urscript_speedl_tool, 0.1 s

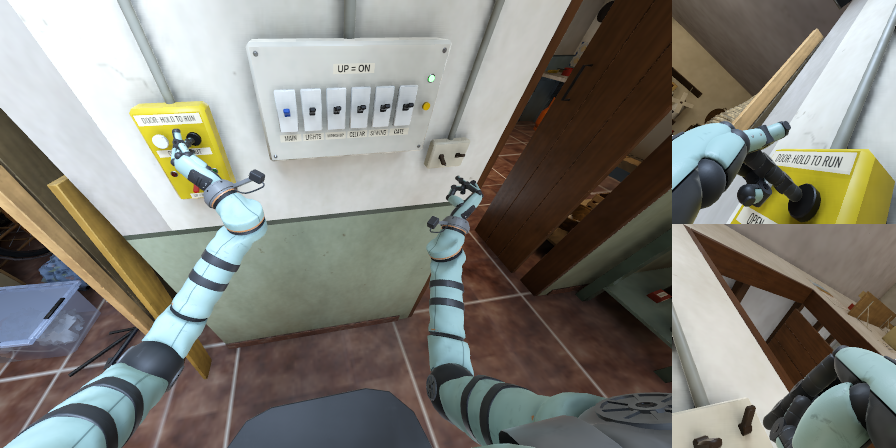R 329 328 516, -12 -26 96, 84 -54 -4, 0, tips 18 37 67, 15 40 104, 5 37 62. L -298 204 457, -30 -22 93, 74 55 37, 0, tips 42 -74 76, 13 -45 106, 5 -37 62. Camera 1500, 0 69 72, 100 0 0

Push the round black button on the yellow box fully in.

speedl(in_tool([0.000, 0.000, 0.000, 0.00, 0.00, 0.00]), a=5) # right
rq_move(255) # right
set_thumb([0.000, 0.000, 0.000]) # right
set_index([0.000, 0.000, 0.000]) # right
set_middle([0.000, 0.000, 0.000]) # right
speedl(in_tool([0.000, 0.000, 0.000, 0.00, 0.00, 0.00]), a=5) # left
rq_move(255) # left
set_thumb([0.000, 0.000, 0.000]) # left
set_index([0.000, 0.000, 0.000]) # left
set_middle([0.000, 0.000, 0.000]) # left
